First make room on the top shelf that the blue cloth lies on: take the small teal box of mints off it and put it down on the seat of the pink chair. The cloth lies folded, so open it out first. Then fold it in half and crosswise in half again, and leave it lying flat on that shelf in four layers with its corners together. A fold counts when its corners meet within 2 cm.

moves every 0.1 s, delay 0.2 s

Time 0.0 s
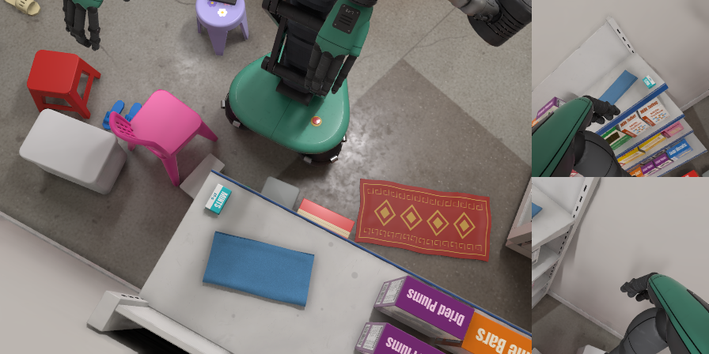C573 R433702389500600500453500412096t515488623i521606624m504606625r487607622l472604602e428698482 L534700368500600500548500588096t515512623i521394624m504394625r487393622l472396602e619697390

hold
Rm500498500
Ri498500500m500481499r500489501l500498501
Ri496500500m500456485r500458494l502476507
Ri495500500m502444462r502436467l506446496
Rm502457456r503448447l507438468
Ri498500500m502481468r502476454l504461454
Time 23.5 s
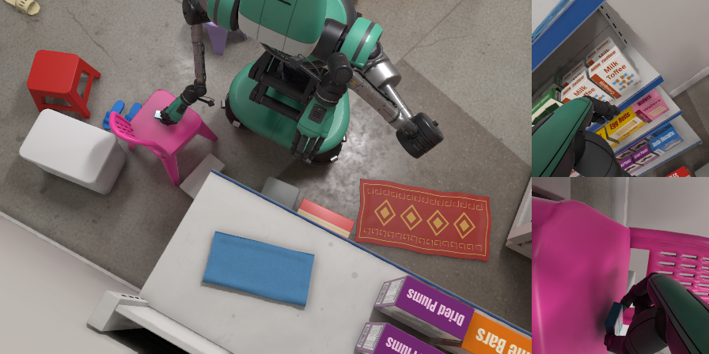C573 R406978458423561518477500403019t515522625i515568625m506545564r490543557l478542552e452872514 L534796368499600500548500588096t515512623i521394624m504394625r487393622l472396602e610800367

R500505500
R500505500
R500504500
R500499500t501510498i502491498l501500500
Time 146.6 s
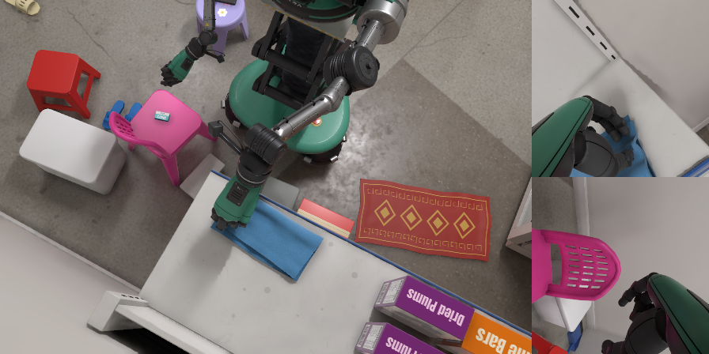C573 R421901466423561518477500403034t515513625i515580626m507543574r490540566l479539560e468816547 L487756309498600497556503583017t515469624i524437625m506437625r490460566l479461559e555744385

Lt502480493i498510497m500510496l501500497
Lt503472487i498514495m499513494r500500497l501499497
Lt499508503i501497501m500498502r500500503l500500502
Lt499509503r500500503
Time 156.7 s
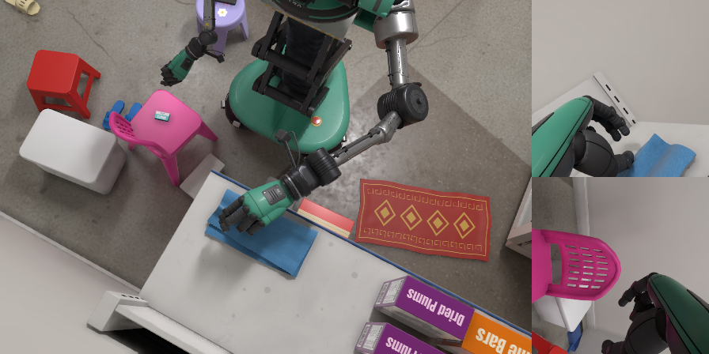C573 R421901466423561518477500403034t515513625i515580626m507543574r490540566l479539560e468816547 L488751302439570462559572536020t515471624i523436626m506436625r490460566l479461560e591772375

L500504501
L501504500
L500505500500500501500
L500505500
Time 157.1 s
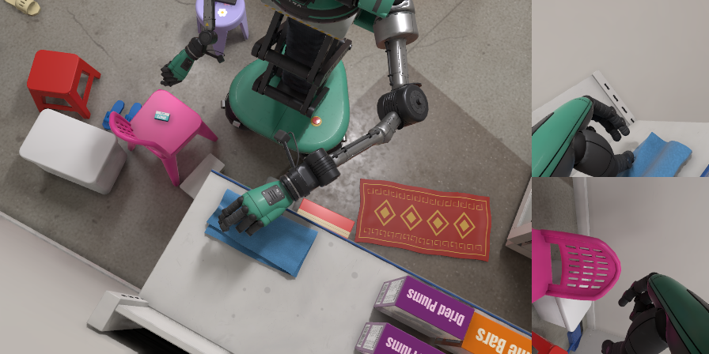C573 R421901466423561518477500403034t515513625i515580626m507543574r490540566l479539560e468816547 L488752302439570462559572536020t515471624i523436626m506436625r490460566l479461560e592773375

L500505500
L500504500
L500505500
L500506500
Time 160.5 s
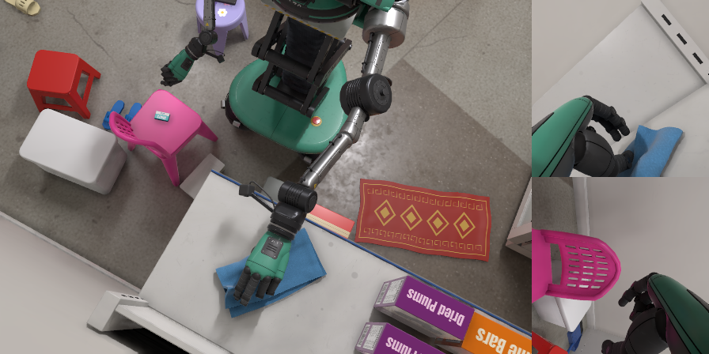C573 R421901466423561518477500403034t515513625i515580626m507543574r490540566l479539560e468816547 L495755266468570436531572563020t515470624i523436626m506436625r490460566l479461560e567762378

hold
Lt499505501
L501501500499496500500
L501501501499492500500
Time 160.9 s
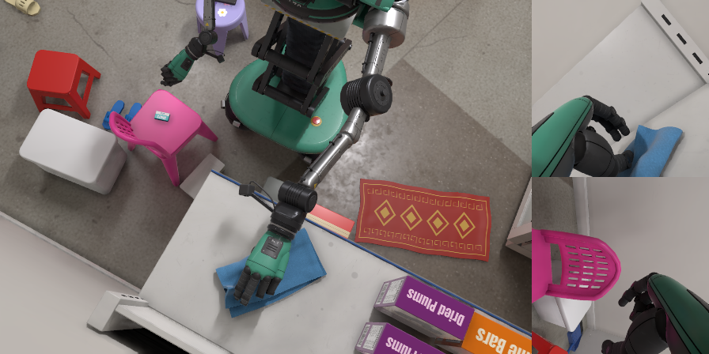C573 R421901466423561518477500403034t515513625i515580626m507543574r490540566l479539560e468816547 L495755266468570436531572563019t515470624i523436626m506436625r490460566l479461560e567762377

L502502501498487500500
L502502502498484501500
L501502503497482501500
L501502502497482500500
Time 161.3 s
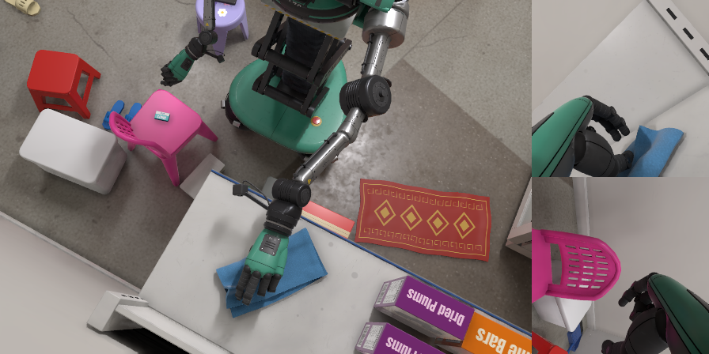C573 R421901466423561518477500403034t515513625i515580626m507543574r490540566l479539560e468816547 L496755266477568431522573565020t515470624i523436626m506436625r490460566l479461560e566764378

L501502502498485500500
L501501501499489500500
L501502500499494500500t500506501
hold
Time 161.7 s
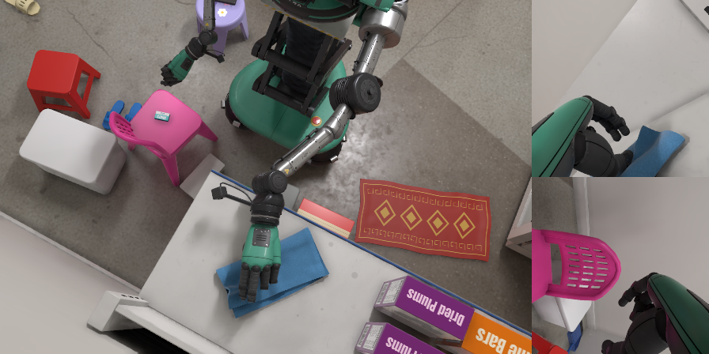C573 R421901466423561518477500403034t515513625i515580626m507543574r490540566l479539560e468816547 L497755267493566425506575566019t515470624i523436626m506436625r490460566l479461560e558763380

Lt500507501
hold
L500499500t499509501i500498500m500498500
L501492501501504500500t499514501i500494500m500494500
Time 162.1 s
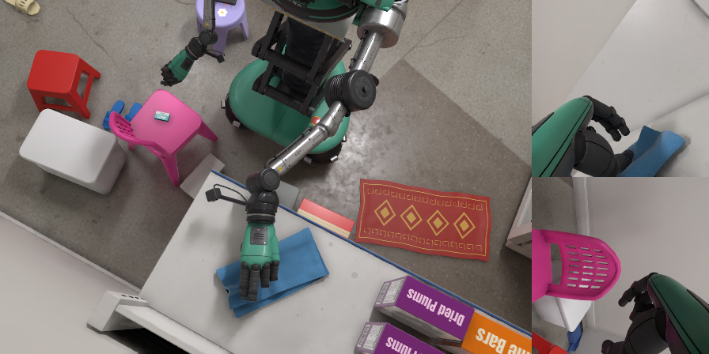C573 R421901466423561518477500403034t515513625i515580626m507543574r490540566l479539560e468816547 L498755267496565424504576565019t515470624i523436626m506436625r490460566l479461560e558763381

L503485502501508500500t499515501
L511483504504511499500t500512500
L517484507508512498500t500505500
L523489509512512496500t500495500
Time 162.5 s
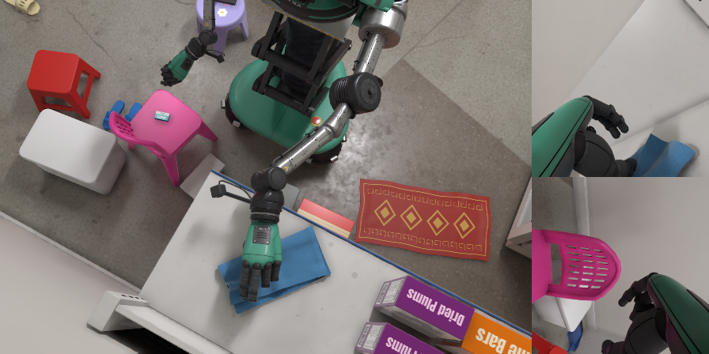C573 R421901466423561518477500403034t515513625i515580626m507543574r490540566l479539560e468816547 L499751268489567427511574567039t514484625i524430626m506430625r490460566l479461560e564763378

L525495511514512495500t500492500
L527498511515512494500
L527498511516512494500
L527497511516511494500
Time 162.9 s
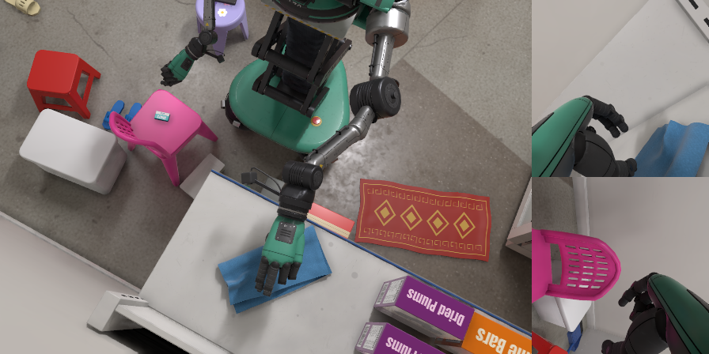C573 R421901466423561518477500403034t515513625i515580626m507543574r490540566l479539560e468816547 L509748273483581443528559576034t515479625i524430626m506430625r490460566l479461560e575762376

L527498511516511494500
L525499509516511494500
L521500507514510495500
L515505505510507497500
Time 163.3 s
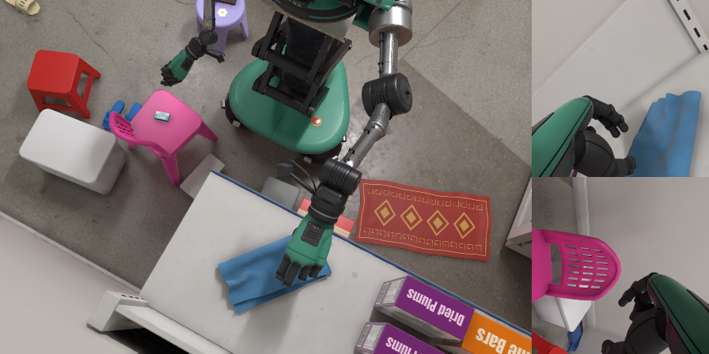C573 R421901466423561518477500403034t515513625i515580626m507543574r490540566l479539560e468816547 L519748277483592463543540581033t515478625i524430626m506430625r490460566l479461560e578758376

L511509502506504498500
L506508500
hold
hold
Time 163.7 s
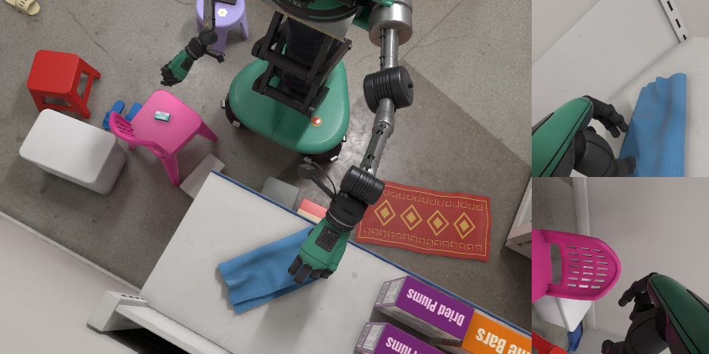C573 R421901466423561518477500403034t515513625i515580626m507543574r490540566l479539560e468816547 L525751280485596477553528580033t515478625i524430626m506430625r490460566l479461560e577751377

hold
L501500501
L502503501
L502505500
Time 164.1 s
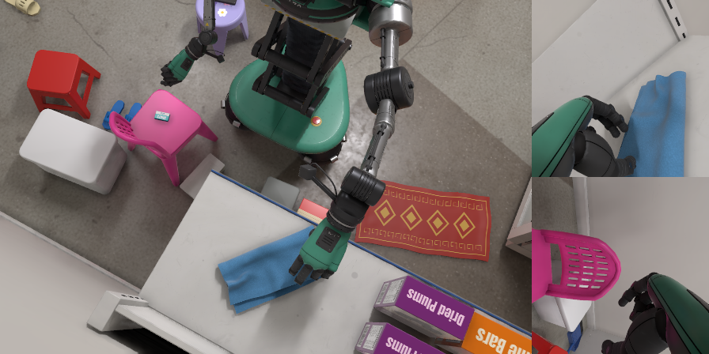C573 R421901466423561518477500403034t515513625i515580626m507543574r490540566l479539560e468816547 L525751280485596477553528580033t515477625i524430626m506430625r490460566l479461560e578752376

L502505500
L502504501
L502505501500501499500
L501505500
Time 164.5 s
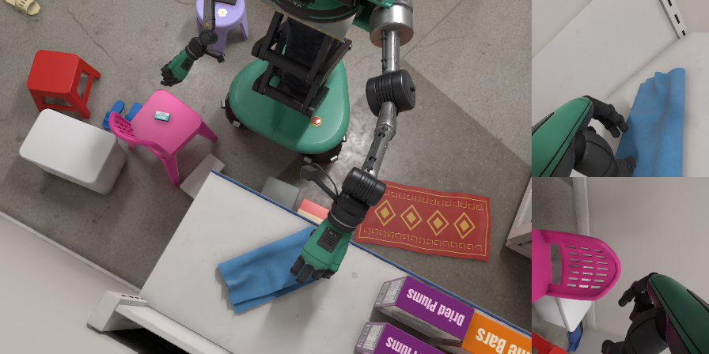C573 R421901466423561518477500403034t515513625i515580626m507543574r490540566l479539560e468816547 L526753280485596477552528581033t515477625i524430626m506430625r490460566l479461560e579754376

L501505500500500500500
L500505500
L500505500
L500505500
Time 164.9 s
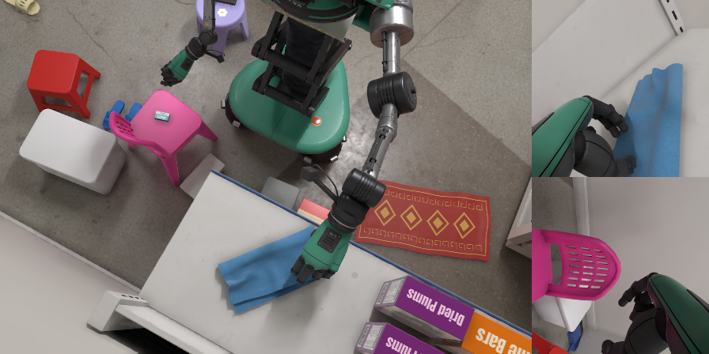C573 R421901466423561518477500403034t515513625i515580626m507543574r490540566l479539560e468816547 L527755280485596477553527580033t515477625i524430626m506430625r490460566l479461560e581756375

L500499500
Lt501500500
hold
Lt501500499
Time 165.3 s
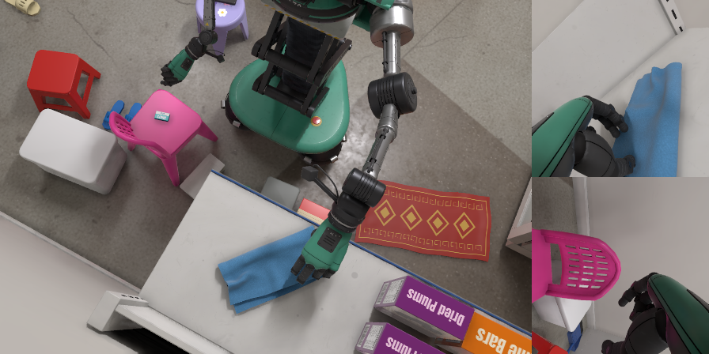C573 R421901466423561518477500403034t515513625i515580626m507543574r490540566l479539560e468816547 L527756280485596477553527580032t514476625i524430626m506430625r490460566l479461560e581757375

hold
hold
L497500502
L490500508
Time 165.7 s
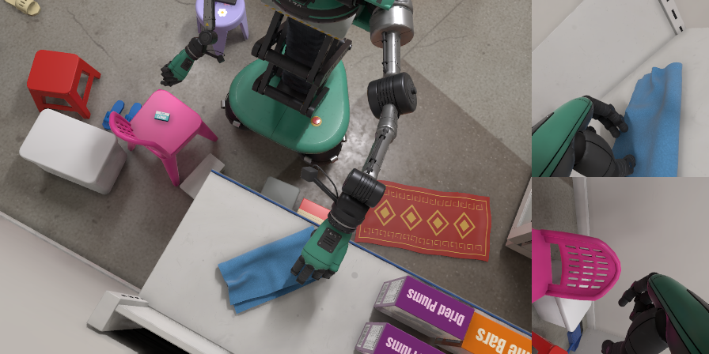C573 R421901466423561518477500403034t515513625i515580626m507543574r490540566l479539560e468816547 L527756280485596477553527580031t515476624i524430626m506430625r490460566l479461560e581757375

L483501513
L479501515t500501501
L479501515
L479501515
